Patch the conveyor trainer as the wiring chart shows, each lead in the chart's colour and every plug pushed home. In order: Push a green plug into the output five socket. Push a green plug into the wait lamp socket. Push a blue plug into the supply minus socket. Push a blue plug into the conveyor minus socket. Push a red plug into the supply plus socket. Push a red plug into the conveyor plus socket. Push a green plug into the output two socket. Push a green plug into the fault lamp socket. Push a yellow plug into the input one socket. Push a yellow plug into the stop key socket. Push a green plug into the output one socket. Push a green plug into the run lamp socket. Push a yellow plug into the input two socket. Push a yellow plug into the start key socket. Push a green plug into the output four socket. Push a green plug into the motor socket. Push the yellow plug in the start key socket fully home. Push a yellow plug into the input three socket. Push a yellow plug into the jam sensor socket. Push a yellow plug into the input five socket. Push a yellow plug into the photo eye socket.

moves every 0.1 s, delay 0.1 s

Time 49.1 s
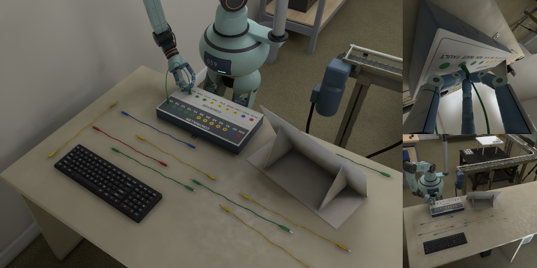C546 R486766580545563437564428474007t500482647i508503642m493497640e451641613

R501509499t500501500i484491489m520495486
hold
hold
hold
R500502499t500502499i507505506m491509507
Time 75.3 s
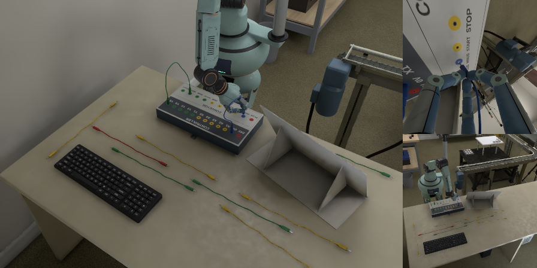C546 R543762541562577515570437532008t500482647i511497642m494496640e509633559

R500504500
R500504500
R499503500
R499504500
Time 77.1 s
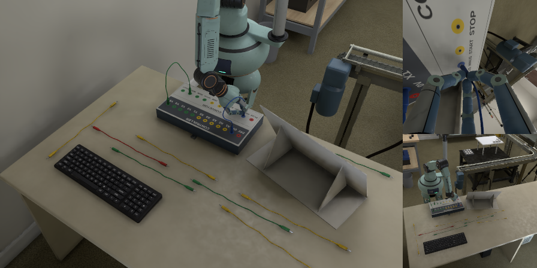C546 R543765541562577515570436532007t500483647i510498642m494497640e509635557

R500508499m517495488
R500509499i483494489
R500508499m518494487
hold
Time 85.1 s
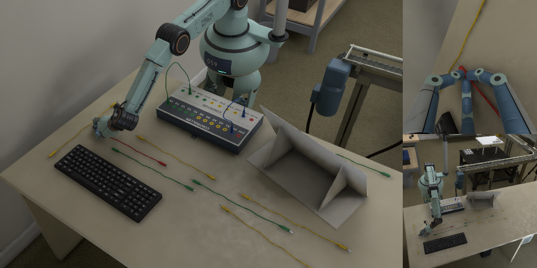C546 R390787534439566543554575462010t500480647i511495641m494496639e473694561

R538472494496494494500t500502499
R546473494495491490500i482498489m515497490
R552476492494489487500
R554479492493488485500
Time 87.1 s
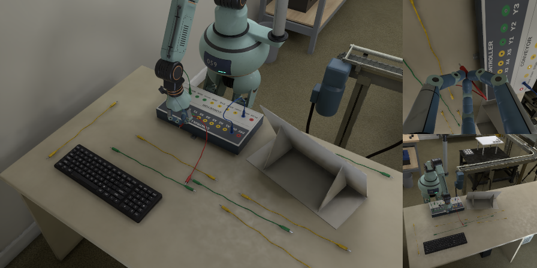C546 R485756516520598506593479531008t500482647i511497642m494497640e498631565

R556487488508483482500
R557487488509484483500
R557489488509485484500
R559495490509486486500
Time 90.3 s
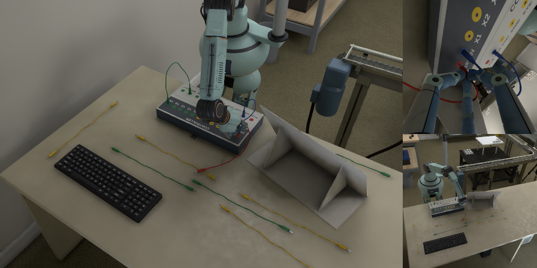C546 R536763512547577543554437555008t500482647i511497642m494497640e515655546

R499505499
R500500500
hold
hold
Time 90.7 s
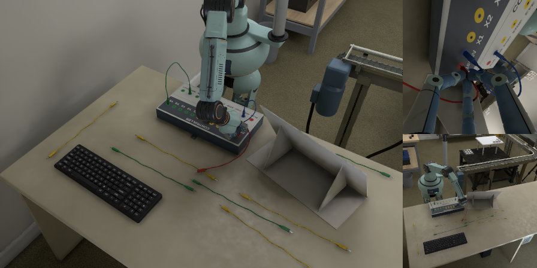C546 R536764512547577543554437555007t500482647i510498642m494497640e515655546

hold
Ri482498489
hold
Ri481498489
R500501500
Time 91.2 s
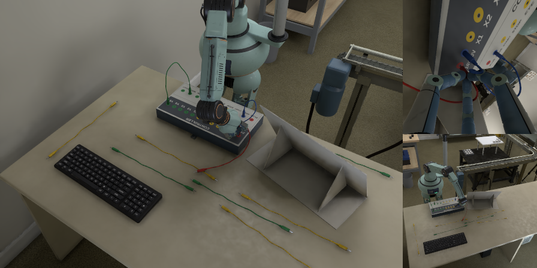C546 R536764512547577543554437555007t500482647i510498641m494497640e515655546

R499503500
R499505500
R500506500
R500507500
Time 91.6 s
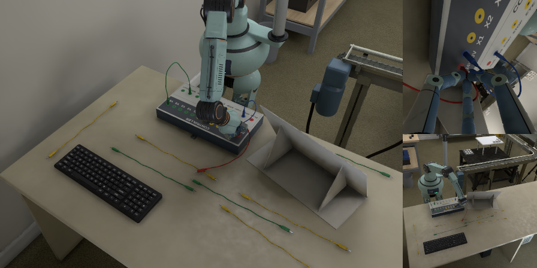C546 R536765512547577543554437555007t500483647i510499642m493498641e515656546

R500508500
R500509501
R500510501i483495489m517494489
R500510501i482495489m517494489
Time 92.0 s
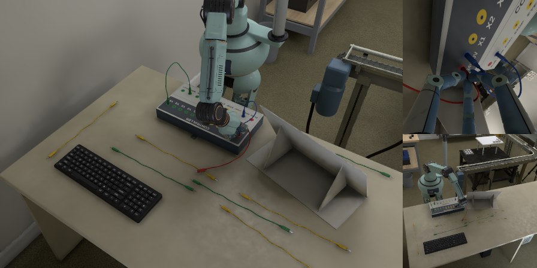C546 R535766512547577543554437555006t500483646i509500642m493500641e515657546

hold
hold
hold
R500504500t500496500i511510505m489510505
R500502500i513512506m485513507
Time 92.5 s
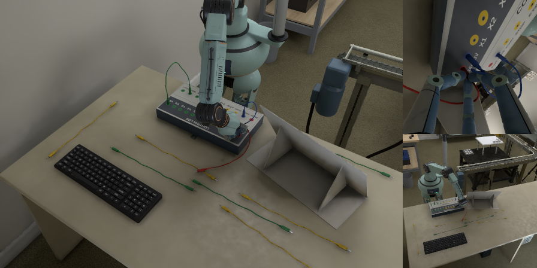C546 R535767512547577543554436555006t500483646i509501642m493500641e515658545

R501501501i514514506m483515507
R501499501i511511504m491508503
R500497500m497503501
R499495499
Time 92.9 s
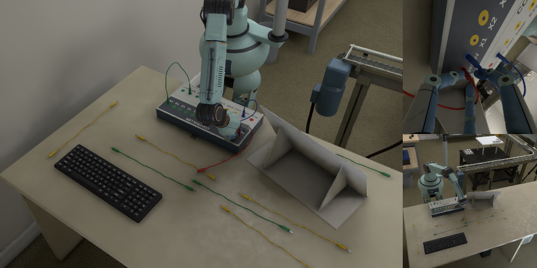C546 R535767512547577543554437555030t500479646i521513647m479513647e515657545

R497492497i501501501m501500500
R495488495i500499500
R492482493i498497500m501499500
R489476491499500501500i496495499m501499500
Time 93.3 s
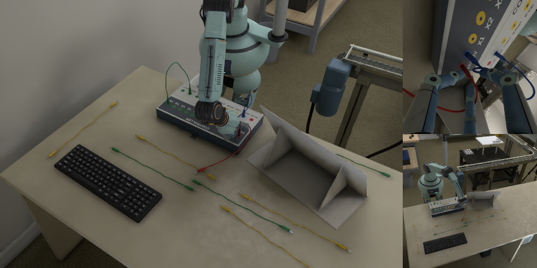C546 R534762511547577543554437555032t500479646i523516648m480512647e514655546

R490472491497500503500i495495498
R491471491494500506500m501499499
R487478487488499513500m501499499
R481489482483499518500
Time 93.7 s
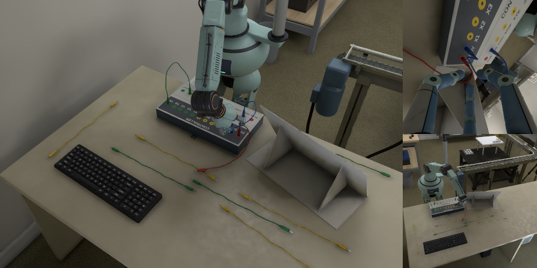C546 R530752507543582538557442558027t500479646i519511647m481512647e514647549

R479500481481499520500
R479509482480499521500
R481513484480498522500
R482514485480498521500
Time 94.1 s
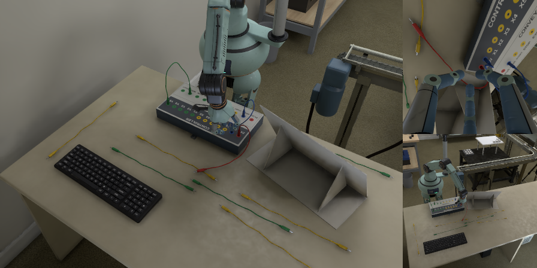C546 R520751499517597514568478570026t500479646i518511646m482511646e518635555

R485513487481499519500
R487513489483499517500
R489511490485499514500
R492510492488499511500
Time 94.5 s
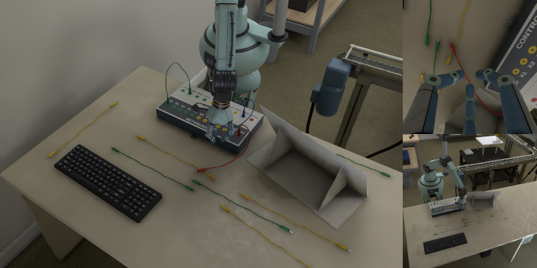C546 R512757492489599488567516572026t500479646i518511646m482511646e522631557

R494509494491499509500
R494509495493499507500
R494508496493499507500
R494508496493500506500
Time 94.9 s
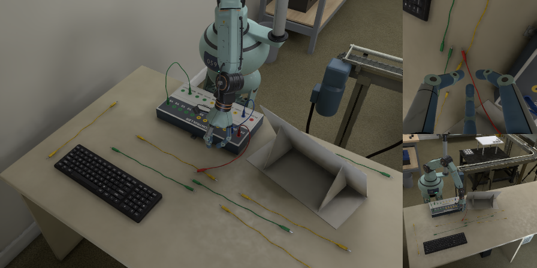C546 R509760488477594474563535570026t500479646i518511646m482511646e524633556

R495508495494500506500
R495509495494499506500
R494511495493499506500
R494512495493500506500
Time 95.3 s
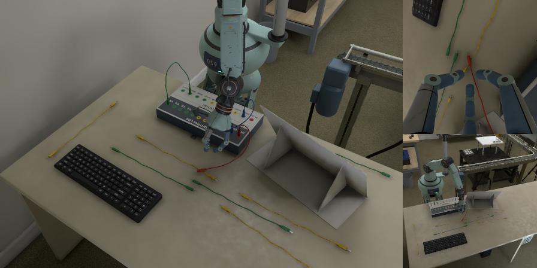C546 R507764486469588465558547567026t500479646i518511646m482511646e525636554

R496514496494500505500
R498517498495499505500
R499518499
R500517500
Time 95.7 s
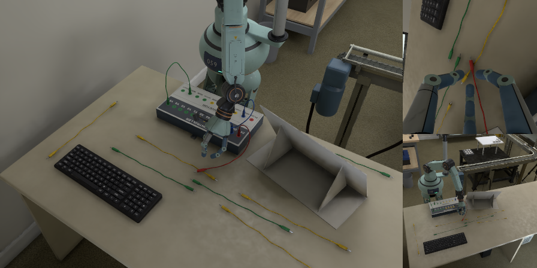C546 R504770485463582457554557563026t500479646i518511646m482511646e526642550

R500511500
hold
hold
hold
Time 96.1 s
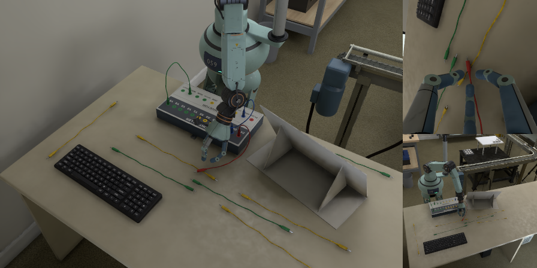C546 R504775484462582456553557562026t500479646i518511646m482511646e526646548

R497504496497503502500
R493508492495505505500
R490513489493507507500
R488515487492507507500
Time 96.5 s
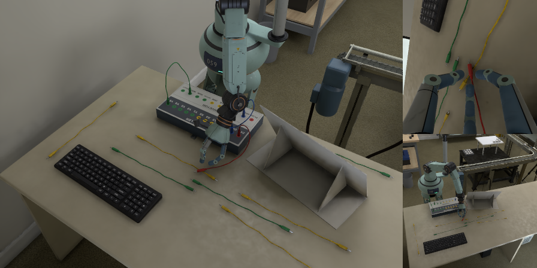C546 R502778481455576454553564555026t500479646i518511646m482511646e528652546

R488515487494505505500
R489513490
R493512495
R498510498
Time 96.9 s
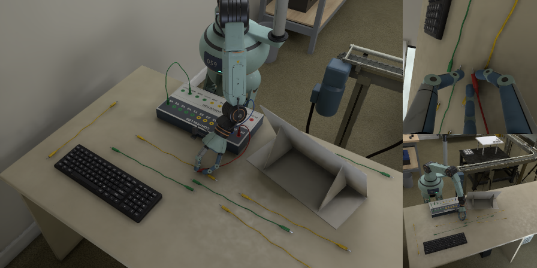C546 R497783477449572453553569549026t500479646i518511646m482511646e527659543

R501510500
R500512499i500503501m501502501
R499513499
R498513498i499508503m499506503
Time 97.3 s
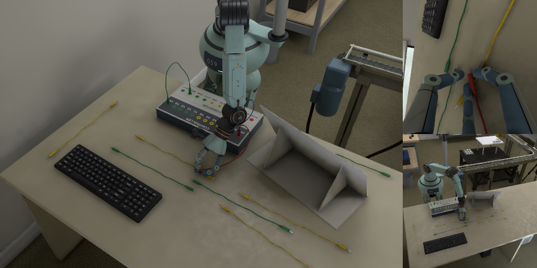C546 R498785477449572452553570549022t500479646i519504644m483504644e527662543

R498512498i499511503m498507503
Ri498513504m498511504
Ri498515504m498513504
Ri498517505m497514505
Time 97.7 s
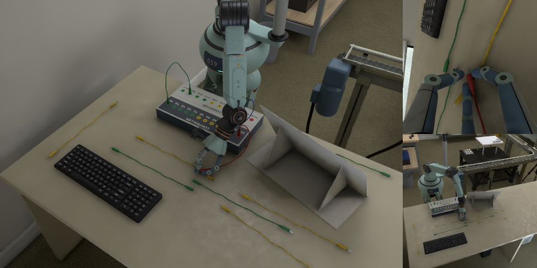C546 R498785477449572452553570548021t500479646i518502644m483502645e527662543

Ri498519504m497516504
Ri498520504m497517504
Ri498521504m495515504
Ri487500500m502505501
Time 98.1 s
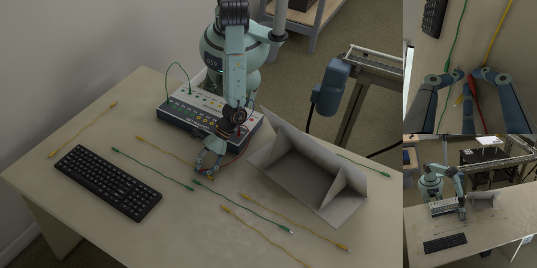C546 R498785477449571452553570548022t500479646i518504645m483504645e527662543

Ri480495489
Ri480495489m512499500
R497510497500500500500i479497489m519497492
Ri480499487
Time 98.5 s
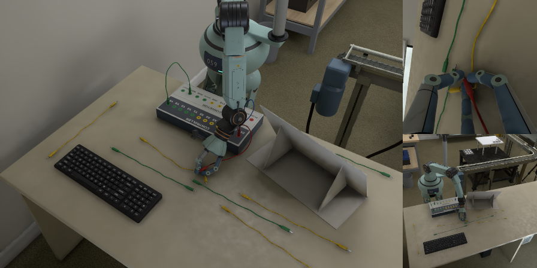C546 R498787477450572452553570548010t500479646i506498639m487497643e527663542

Rt500502500i480500486m511504495
Rt500503499i481500485m510504495
Ri481501485
Ri481501485
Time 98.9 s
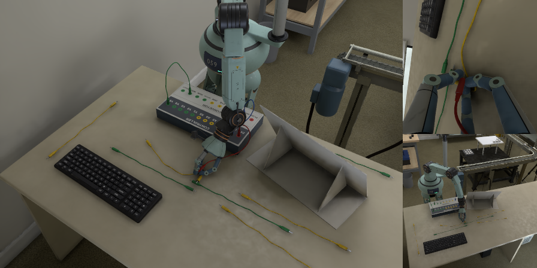C546 R497787477449571452553570548007t500478647i499498636m490496640e527664542

Ri481501485m512503496
Rt500501500i481501485
hold
hold
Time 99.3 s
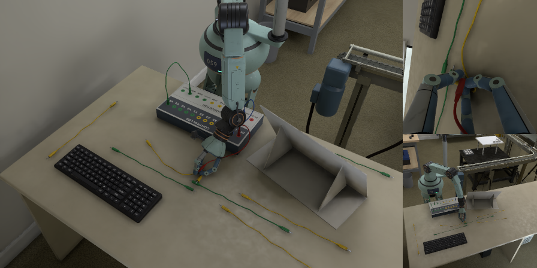C546 R497787477449572452553570548008t500478647i498499635m489496640e527664542

hold
hold
Rt500502499
hold
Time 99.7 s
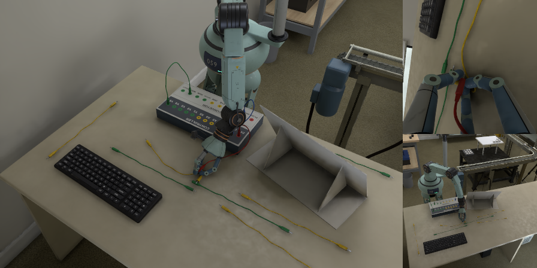C546 R497787477449572452553570548008t500478647i498499635m489496640e527664542

hold
Rt500501500
hold
Ri482500486
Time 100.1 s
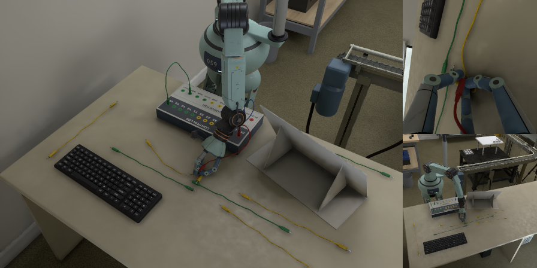C546 R497787477449572452553570548008t500478647i498499635m489496641e527664542

hold
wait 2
Rt500502499i483500486
hold
hold
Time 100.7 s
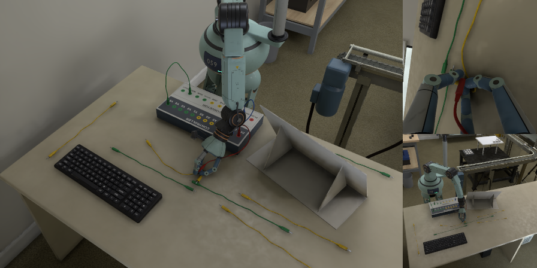C546 R497787477449572452553570548008t500478647i498499635m489496640e527664542

hold
hold
hold
hold
hold
hold
hold
Ri483500487
hold
hold
hold
hold
Ri484499487
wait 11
Ri484499488
hold
hold
hold
hold
Ri485499488
hold
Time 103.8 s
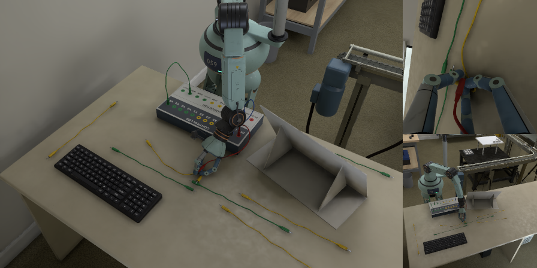C546 R497787477449572452553570548008t500478647i498499635m489496640e527664542

hold
Rt500498500i498507501m496511505
Rt500494500i532519513m484520507
Ri538522513m481523507
Ri541523513m480525507
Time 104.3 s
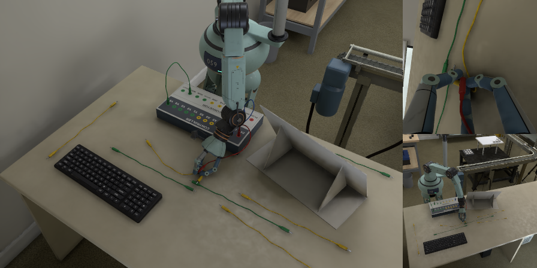C546 R497786476449571452553570548012t500475647i503502638m487499642e527664542

Rt500499500i539524510m480524506
Rt500501500i536525508m481525506
Ri536526508m479524506
Ri536527507m479525506
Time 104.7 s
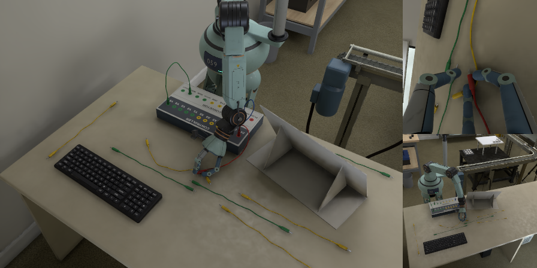C546 R497785476449571451553571547027t500473647i517506642m482506643e527663542

Ri537528507m478526506
Ri538529506m477528506
Ri539531506m477529506
Rm476530506
